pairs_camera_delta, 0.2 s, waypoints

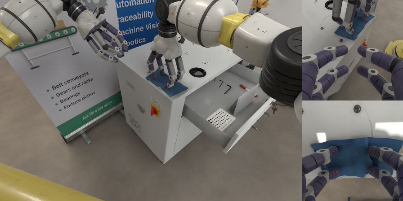R 71 -122 854, 0 70 71, 63 55 -55, 71, tips 30 -48 234, 29 48 234, -29 53 234, -29 -47 234. L -167 -247 829, 68 64 37, -28 69 -67, 22, tips 30 24 234, 29 -24 235, -29 -24 235, -29 24 235. Camera 1398, 0 -70 -71

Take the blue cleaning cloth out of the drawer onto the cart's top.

R: position x=+0 y=+1 z=+1 rotation rx=+0.2 ry=+0.0 rz=+0.0 grip=-10 thumb thumb_x=+0 thumb_y=+4 thumb_z=+0 index index_x=+0 index_y=-6 index_z=-1 middle middle_x=+0 middle_y=-8 middle_z=+0 ring ring_x=+0 ring_y=+6 ring_z=-1 | L: position x=+0 y=+0 z=+0 grip=+1 thumb thumb_x=+0 thumb_y=+0 thumb_z=+0 index index_x=+0 index_y=+0 index_z=+0 middle middle_x=+0 middle_y=-1 middle_z=+0 ring ring_x=+0 ring_y=+0 ring_z=+0
